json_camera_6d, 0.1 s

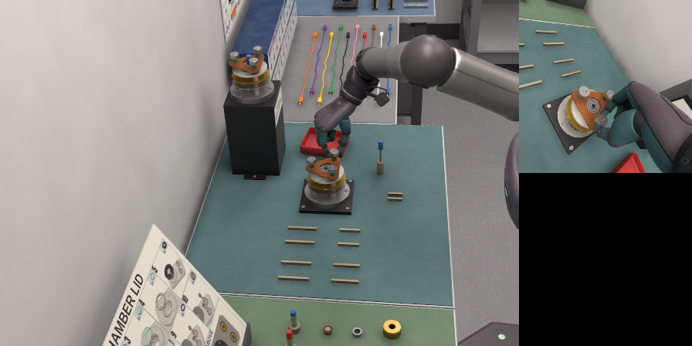R 184 -55 1811, 8 80 60, -93 28 -24, 7, tips 15 30 124, 16 61 126, 7 45 69, -10 42 62, -21 41 55. Base. Camera 1180, -8 -80 -60
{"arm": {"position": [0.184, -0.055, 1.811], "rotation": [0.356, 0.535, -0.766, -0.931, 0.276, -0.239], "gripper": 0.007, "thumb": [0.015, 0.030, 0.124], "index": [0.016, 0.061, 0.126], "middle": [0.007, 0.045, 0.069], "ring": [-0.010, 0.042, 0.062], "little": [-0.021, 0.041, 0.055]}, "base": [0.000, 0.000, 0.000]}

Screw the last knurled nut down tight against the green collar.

{"arm": {"position": [0.184, -0.056, 1.811], "rotation": [0.355, 0.535, -0.766, -0.931, 0.276, -0.239], "gripper": 0.007, "thumb": [0.017, 0.028, 0.124], "index": [0.015, 0.062, 0.126], "middle": [0.007, 0.044, 0.068], "ring": [-0.010, 0.041, 0.062], "little": [-0.021, 0.041, 0.055]}, "base": [0.000, 0.000, 0.000]}
